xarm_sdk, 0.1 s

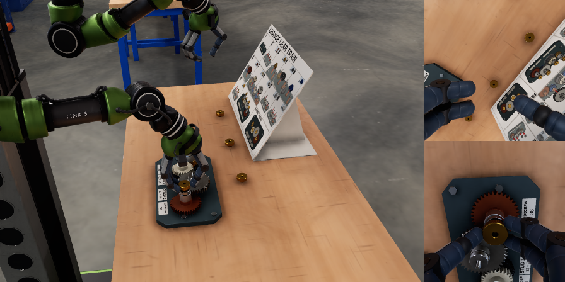R 332 -160 86, 1 0 -100, -100 -7 -1, 22, tips 0 -20 146, 12 19 147, -12 18 147. L 418 202 252, 0 0 -100, 85 52 0, 38, tips 0 28 130, 12 -27 130, -12 -27 131. Base. Camera 327 -951 698, 8 84 -53, 99 -10 -2
right.set_servo_cartesian([332.4, -159.7, 86.1, -179.7, -0.1, -85.9])
right.set_gripper_position(145)
right.move_thumb(0.0, -20.4, 145.8)
right.move_index(11.5, 18.9, 147.3)
right.move_middle(-11.5, 17.5, 146.7)
left.set_servo_cartesian([418.4, 202.2, 251.5, -180.0, 0.0, 121.3])
left.set_gripper_position(253)
left.move_thumb(0.0, 27.9, 129.7)
left.move_index(11.5, -26.7, 130.4)
left.move_middle(-11.5, -26.9, 130.8)
base.move(0.0, 0.0, 0.0)

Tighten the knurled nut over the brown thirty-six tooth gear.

right.set_servo_cartesian([331.7, -160.0, 85.7, -179.8, -0.1, -92.4])
right.set_gripper_position(49)
right.move_thumb(0.0, -16.0, 144.3)
right.move_index(11.5, 15.0, 145.8)
right.move_middle(-11.5, 15.6, 146.4)
left.set_servo_cartesian([418.5, 202.1, 251.5, -179.9, 0.0, 121.3])
left.set_gripper_position(251)
left.move_thumb(0.0, 27.6, 129.9)
left.move_index(11.5, -26.8, 130.3)
left.move_middle(-11.5, -26.9, 130.6)
